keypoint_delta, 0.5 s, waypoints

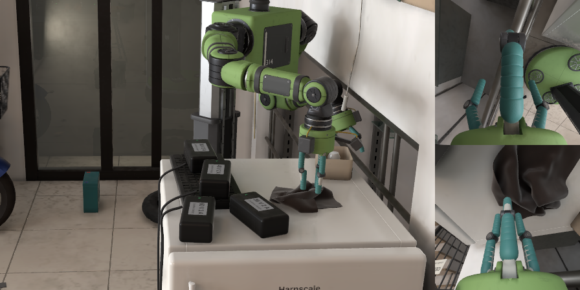R 247 600 1570, 0 100 1, -43 -1 90, 32. L 480 737 2228, 37 88 -30, -63 0 -78, 102. Camera 1513, 1 31 95, 100 -3 0

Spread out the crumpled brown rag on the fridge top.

R501507497498499496501500498 L500500500
